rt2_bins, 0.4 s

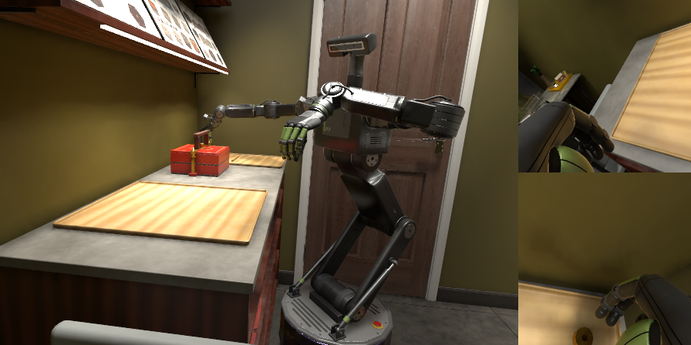R 386 -801 925, 0 0 -100, 45 -89 -1, 38, tips 15 20 124, 24 73 125, 6 73 125, -10 40 66, -21 39 60. L 503 293 1048, 20 5 -98, -95 -22 -21, 24, tips 15 -27 124, 21 -66 125, 4 -67 126, -12 -66 122, -27 -69 109. Base. Camera 1006 1049 1196, -46 -86 -22, -89 46 4

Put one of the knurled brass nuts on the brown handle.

0 128 128 127 128 128 128 104 128 109 129 124 148 129 127 108 104 128 128 128 128 128 128 128 128 128 128 128 128 190 128 128 128 128 128 128 128 128 128 128 128 128 128 128 128 128 128 128
